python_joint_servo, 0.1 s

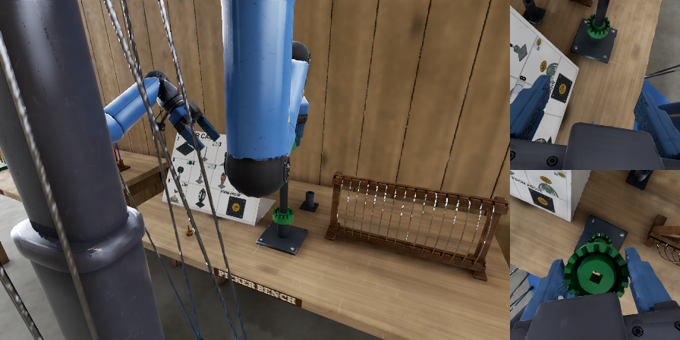R joints -6 -13 136 8 -106 -22, 378 -152 1074, 27 17 -95, 52 -85 0, 64. L joints 4 -14 125 44 -104 -74, 353 83 1057, 6 -67 -74, -100 -9 0, 94. Torso joints 841. Base. Camera -331 -381 1309, 84 38 -40, 40 -92 -3
right.servo_j([-0.111, -0.233, 2.380, 0.141, -1.849, -0.380])
right.gripper.move(0.064)
left.servo_j([0.062, -0.239, 2.174, 0.764, -1.820, -1.300])
left.gripper.move(0.094)
torso.move(0.841)
base.move(0.000, 0.000, 0.000)

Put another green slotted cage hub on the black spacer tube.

right.servo_j([-0.113, -0.241, 2.363, 0.139, -1.823, -0.381])
right.gripper.move(0.055)
